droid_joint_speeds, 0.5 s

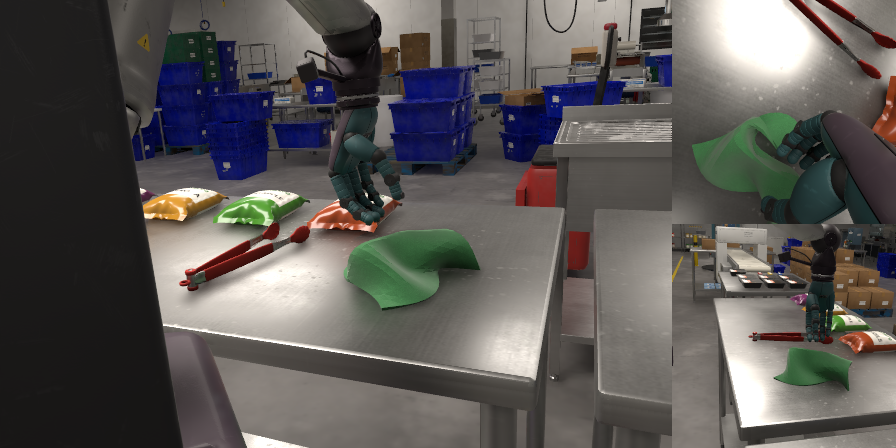R joints 50 32 2 84 -4 65 -77, 347 -385 109, -55 -33 -77, 66 40 -64, 44, tips 15 17 125, 21 77 125, 4 77 126, -13 77 122, -27 79 109. Torso joints 677. Camera -332 -66 297, 90 -33 -27, -36 -93 -7

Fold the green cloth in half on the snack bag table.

[-0.28, 0.20, -0.15, -0.04, -0.35, 0.02, 0.33, 0.53, 0.000, 0.000, 0.000, 0.000, 0.000, 0.000, 0.000, 0.000, 0.000, 0.000, 0.000, 0.000, 0.000, 0.000, 0.000, 0.000]
